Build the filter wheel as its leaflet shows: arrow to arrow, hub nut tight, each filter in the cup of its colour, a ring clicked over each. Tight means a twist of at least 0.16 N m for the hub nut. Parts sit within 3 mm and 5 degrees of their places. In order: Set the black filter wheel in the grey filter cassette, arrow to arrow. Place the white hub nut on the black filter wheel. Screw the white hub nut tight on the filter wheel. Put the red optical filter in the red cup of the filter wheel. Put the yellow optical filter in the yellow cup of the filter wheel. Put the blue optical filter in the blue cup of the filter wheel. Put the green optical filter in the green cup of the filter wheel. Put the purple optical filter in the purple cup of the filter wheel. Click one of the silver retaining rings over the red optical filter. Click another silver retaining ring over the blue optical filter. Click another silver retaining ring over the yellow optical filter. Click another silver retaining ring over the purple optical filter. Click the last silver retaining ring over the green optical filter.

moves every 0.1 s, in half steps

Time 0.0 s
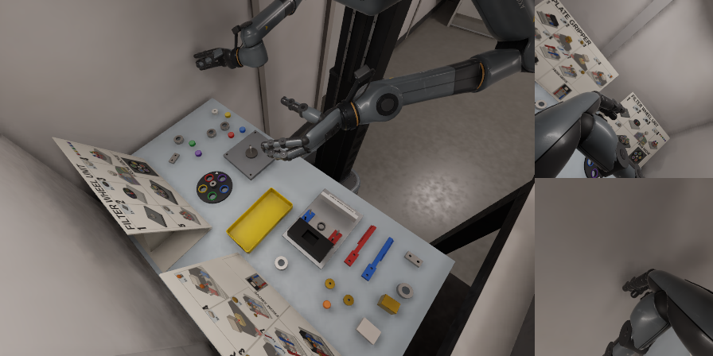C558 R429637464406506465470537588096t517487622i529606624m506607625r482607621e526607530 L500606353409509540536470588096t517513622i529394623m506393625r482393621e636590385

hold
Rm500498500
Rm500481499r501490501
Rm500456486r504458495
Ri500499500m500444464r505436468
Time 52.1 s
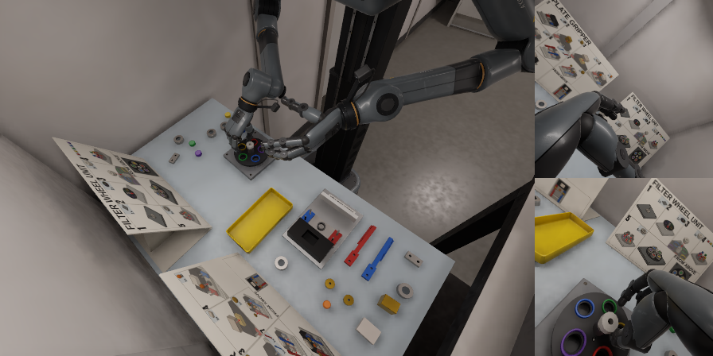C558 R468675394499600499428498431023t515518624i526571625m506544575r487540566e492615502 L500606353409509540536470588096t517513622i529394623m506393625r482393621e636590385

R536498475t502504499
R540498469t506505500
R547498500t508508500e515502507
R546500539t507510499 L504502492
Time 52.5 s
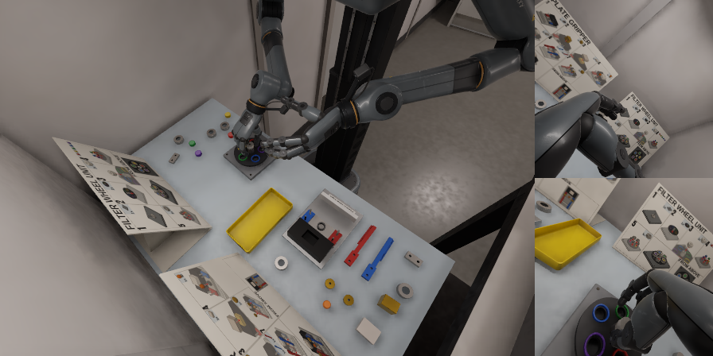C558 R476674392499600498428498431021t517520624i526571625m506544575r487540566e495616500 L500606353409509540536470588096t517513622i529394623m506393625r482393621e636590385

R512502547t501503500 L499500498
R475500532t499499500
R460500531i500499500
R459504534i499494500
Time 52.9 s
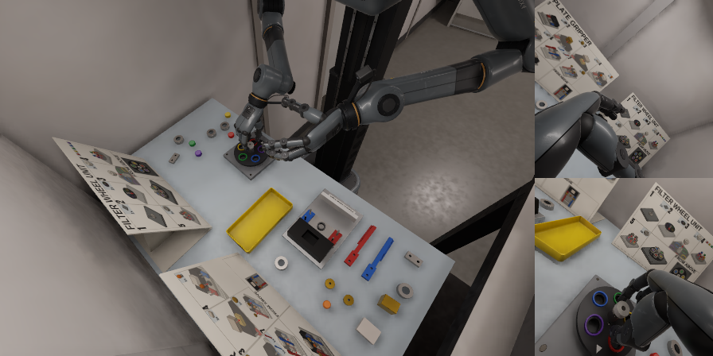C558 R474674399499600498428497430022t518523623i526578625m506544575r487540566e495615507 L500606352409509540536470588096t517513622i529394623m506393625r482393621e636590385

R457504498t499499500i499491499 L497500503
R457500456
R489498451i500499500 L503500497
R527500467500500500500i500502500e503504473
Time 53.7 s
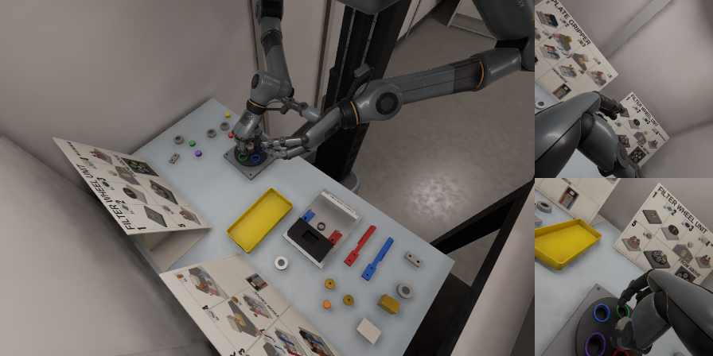C558 R476674392499600498428498431021t517520623i526571625m506544575r487540566e495616500 L500606353409509540536470588096t517513622i529394623m506393625r482393621e636590385

R512502547t501503500
R477500531t499500500 L498498505
R460502531t498499500
R457504534e480490526
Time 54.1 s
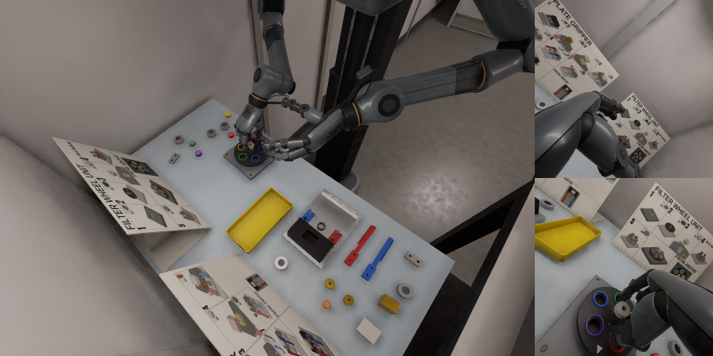C558 R475674399499600497428497430022t518522623i526577626m506544575r487540566e495615507 L500606352409509540536470588096t517513622i529394623m506393625r482393621e636590385

R458504500i499492499e474496492 L495500504
R457498458e473502454
R489498451i500499500e490504453 L503500497
R524500466i500501500
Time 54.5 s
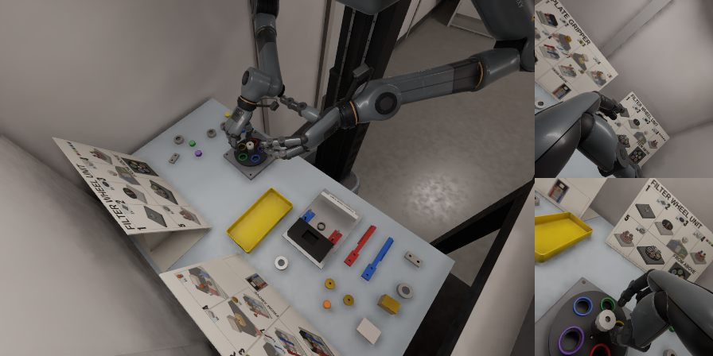C558 R467675395499600498428498431019t516522623i526570625m506544575r487540566e491614502 L499606353409509540536470588096t517513622i529394623m506393625r482393621e636590385

R539500471t501500500
R540498471t506502500
R547498500t508507500
R544500539t506509500 L502502495
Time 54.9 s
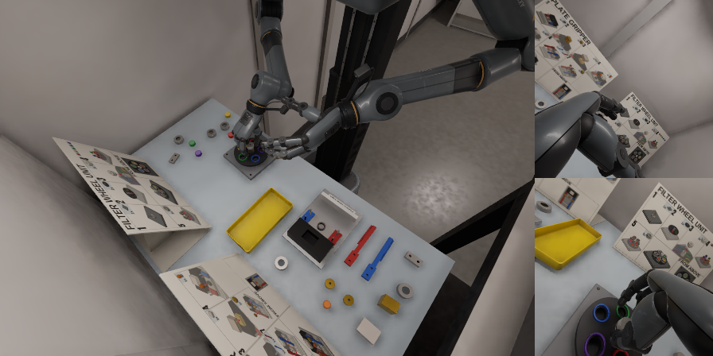C558 R476674392499600498428498431021t517520624i526571625m506544575r487540566e495615500 L500606353409509540536470588096t517513622i529394623m506393625r482393621e636590385

R512502547t501503500 L501502497
R477500531t499500500 L498498505
R460502531 L496498506
R457502534e478490527
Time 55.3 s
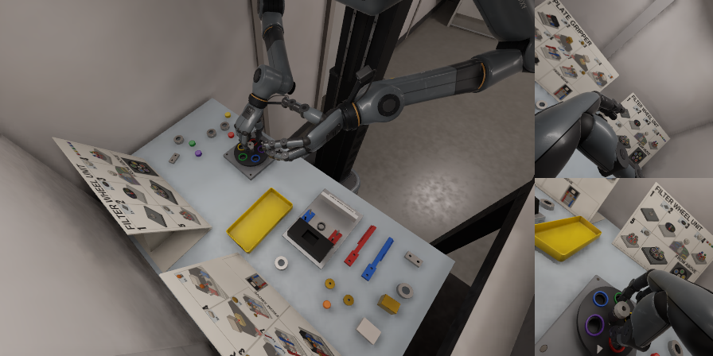C558 R476674398499600497428497430021t518522624i526577625m506544575r487540566e495614507 L500606352409509540536470588096t517513622i529394623m506393625r482393621e636590385

R458502500i499492499 L497500503
R459500457
R489500451i500499500
R524500466
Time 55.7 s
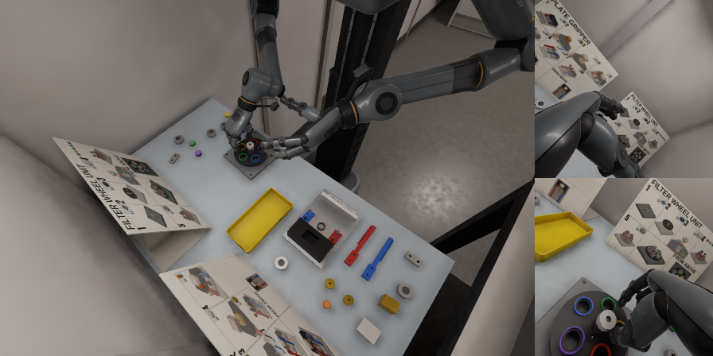C558 R467675395499600498428498431019t515521623i526570624m506544575r487540566e491614502 L499606353409509540536470588096t517513622i529394623m506393625r482393621e636590385

R539498471
R540496471t506502500i500501500
R545498501t508507500 L504500499
R544500540t506509500e518498545
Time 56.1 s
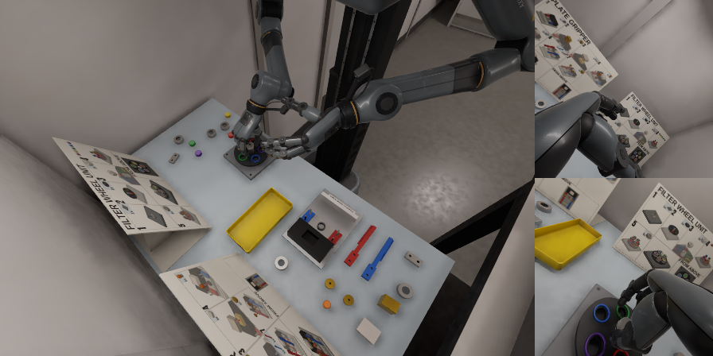C558 R476674392499600498428498431021t516520623i526571625m506544575r487540566e495616500 L500606353409509540536470588096t517513622i529394623m506393625r482393621e636590385

R512502547t501503500
R475500532t499500500 L498498505
R460502531i500499500
R459504534
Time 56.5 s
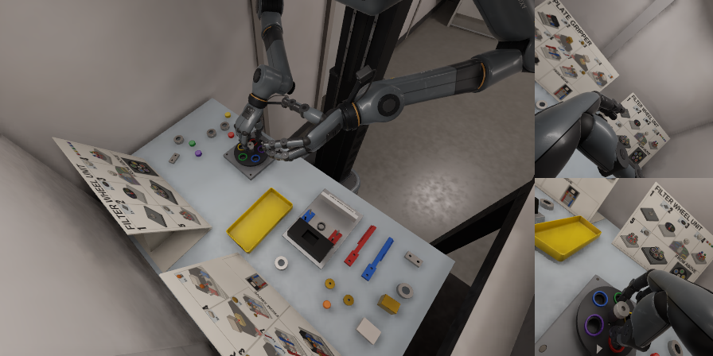C558 R474674399499600498428497430022t517522623i526577625m506544575r487540566e494614507 L500606352409509540536470588096t517513622i529394623m506393625r482393621e636590385

R457502498i499492499 L497500503
R457500458
R489498451i500499500 L503500497
R525500468
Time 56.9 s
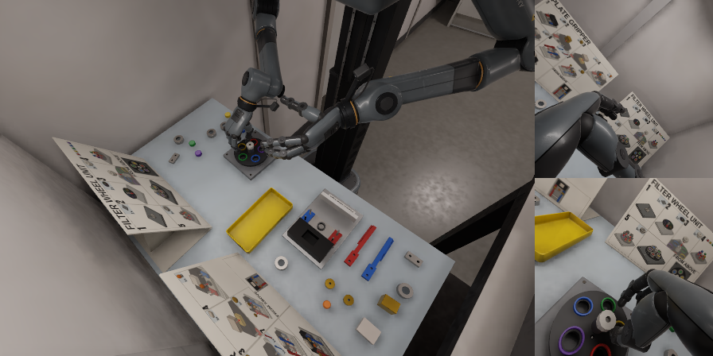C558 R467675395499600498428498431019t515521623i526570624m506544575r487540566e491614502 L500606353409509540536470588096t517513622i529394623m506393625r482393621e636590385

R539500471e509506478 L501500497
R540498471t506502500i500501500
R547496500t509507500 L502500499
R546498539t508509500
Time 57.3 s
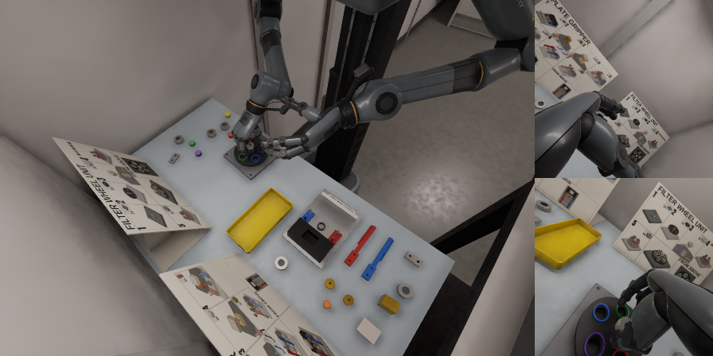C558 R475675392499600498428498431022t516519623i526571625m506544575r487540566e494615500 L500606353409509540536470588096t517513622i529394623m506393625r482393621e636590385

R514502546t502503500
R475500532t499500500
R460500531
R458502536t498499500i500498500
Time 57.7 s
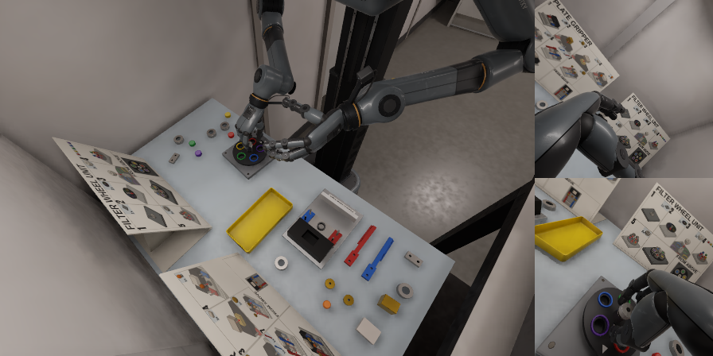C558 R476674398499600497429497430021t518522623i526574625m506544575r487540566e494614507 L501606352409509540536470588096t517513622i529394623m506393625r482393621e636590385

R473504507i500496500 L493500505
R487504475i500496500e491502467 L494498506
R497502473i500497500
R501498485i500499500
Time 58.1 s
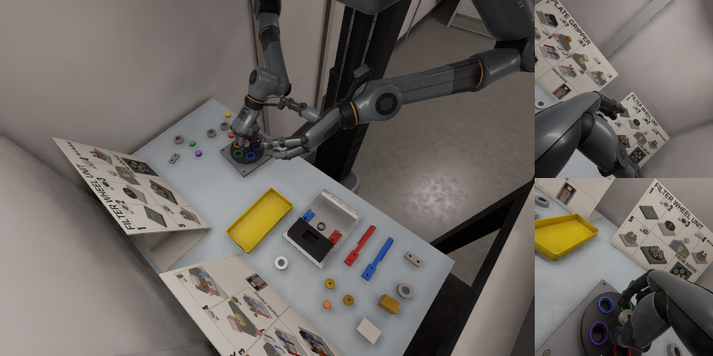C558 R472675397499600498428498431019t517522623i526570625m506544575r487540566e493614504 L499606353409509540536470588096t517513622i529394623m506393625r482393621e636590385

Ri500501500 L505502496
R503498497 L504500499
R500500500t500498500i500503500 L503500501
R486500509t500497500i500503500
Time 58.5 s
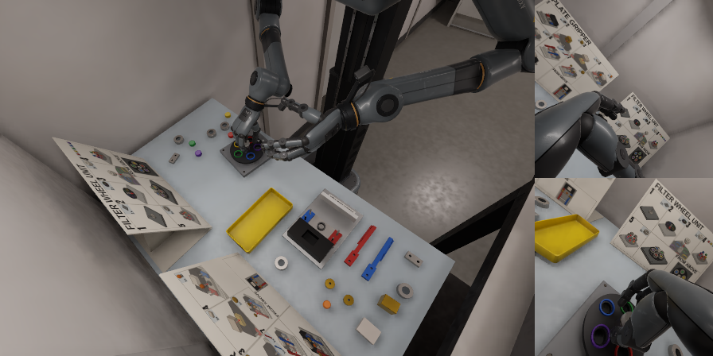C558 R473675396499600498428498431020t517521623i526571625m506544575r487540566e493614503 L500606352409509540536470588096t517513622i529394623m506393625r482393621e636590385

R474498518
R479498514
hold
R501500502 L500498500
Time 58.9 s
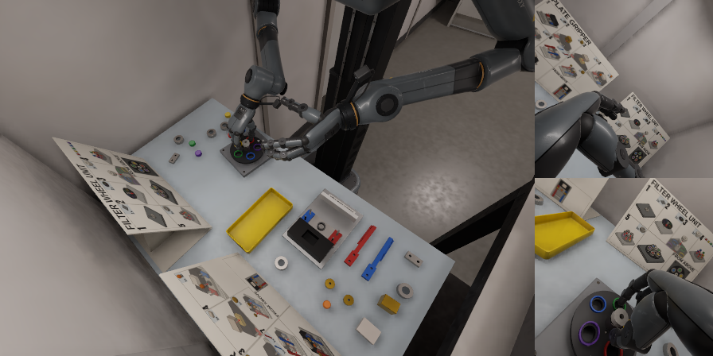C558 R469675398499600498428498431024t517519623i526574625m506544575r487540566e492614506 L500606353409509540536470588096t517513622i529394623m506393625r482393621e636590385

Rt500504500i500497500
Rt500506500i499494500
hold
Rt500504500i499494500
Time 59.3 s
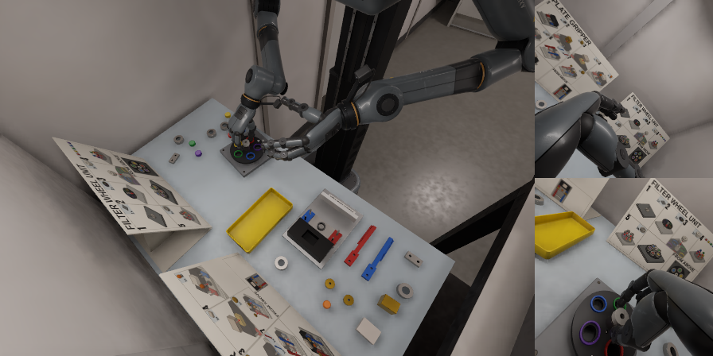C558 R469675398499600498428498431016t517523624i526569625m506544575r487540566e492614506 L500606352409509540536470588096t517513622i529394623m506393625r482393621e636590385

Rt500504500i499494500
R500500500t500504500i499494500
Rt500499500i499494500
Rt501507498i500492497
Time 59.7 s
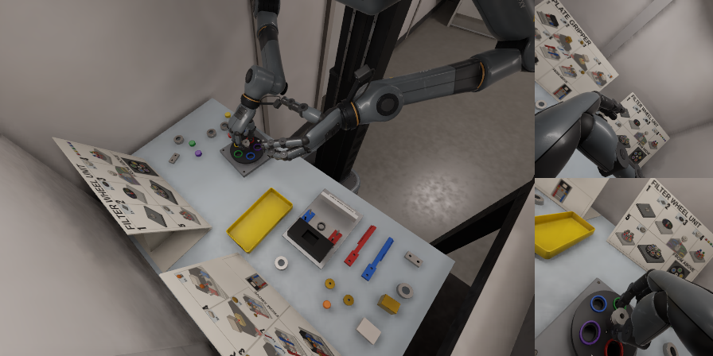C558 R469675398499600498428498431013t517525624i525564626m506544575r487540566e492614506 L500606352409509540536470588096t517513622i529394623m506393625r482393621e636590385

Rt502522493i498478491m500500497r500500498
Rt504535487i497468483r500500497
Rt503527491i498475489m500500497
Rm500500497r500500497
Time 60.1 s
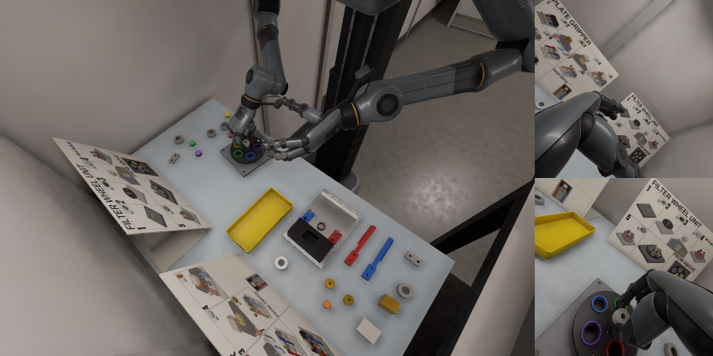C558 R470675398499600498428498431009t515528623i525562625m506544572r487540564e492614506 L500606352409509540536470588096t517513622i529394623m506393625r482393621e636590385

R496500501500502500500t505529490i498473487m500500497r500500497
R497500503500514500500t506532487i498469484m500500497
R497500503500528500500t506536485i497466482m500500497r500500497
R499500503501536502500t507537483i497465480m500500497
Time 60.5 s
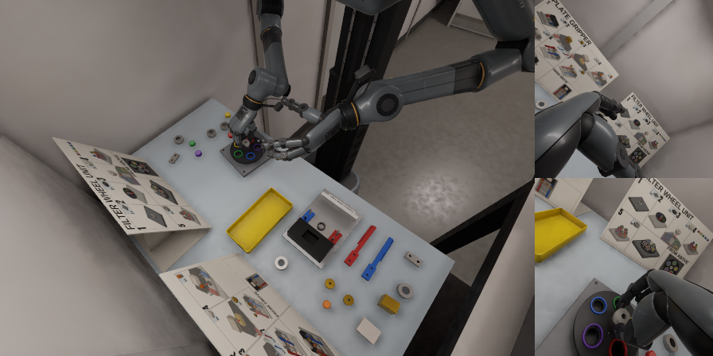C558 R470675398499600498421498439008t513528623i525562625m506544569r487540561e495615504 L500606352409509540536470588096t517513622i529394623m506393625r482393621e636590385

R498500505503538501500m500500497r500501497
R498500505503540501500t511536484m500500497
R496500508500540500500e524506472
R496500508500538500500t514535484m500501498r500501499e508504474
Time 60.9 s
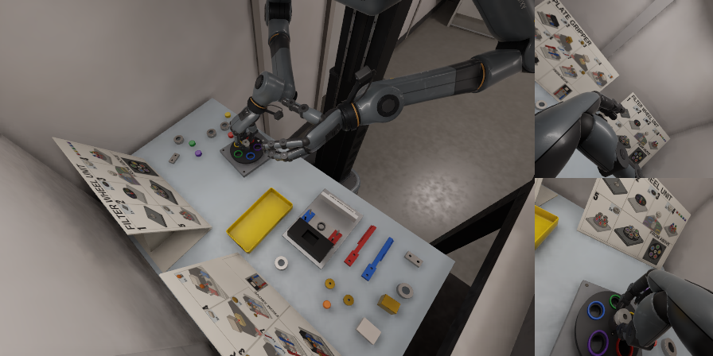C558 R470675398499600498406498466006t509530622i525561624m506544565r487541558e502617498 L500606352409509540536470588096t517513622i529394623m506393625r482393621e636590385

R497500510503536501500e497502473
R497500510503530501500e496500478
R499500509502522499500t516535484i497465480m500500499r500501499e497500486
R499500509502516499500e499500490
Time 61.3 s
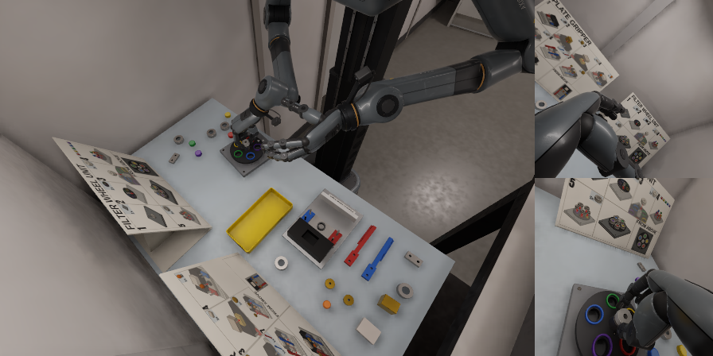C558 R470675397498600499401498483006t509530622i525561624m506545564r487542557e501617493 L500606352409509540536470588096t517513622i529394623m506393625r482393621e636590385

R497500510502514499500e499500490
R499500509502516499500e499498490
R500500511501516502500t518535484e499498490
R500500511501514502500e499500492
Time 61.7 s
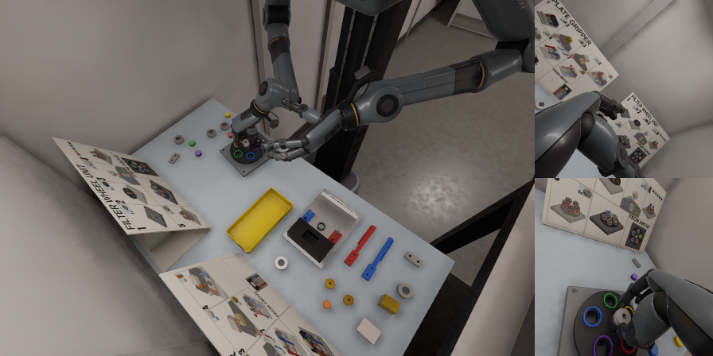C558 R470675398497600499400497492007t510530622i525562625m506545563r486543557e501617491 L500606352409509540536470588096t517513622i529394623m506393625r482393621e636590385

R500500506502514499500e499500490
R502500506502516499500
R502500506502516499500e498500488
R501500502500498500500t518536483i498464479e499500503
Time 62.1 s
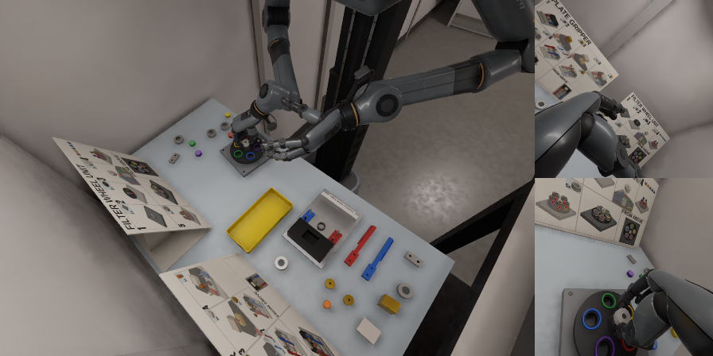C558 R470675398498600499400498500007t510529622i525561625m506545563r486543557e500617488 L500606352409509540536470588096t517513622i529394623m506393625r482393621e636590385

hold
hold
hold
hold
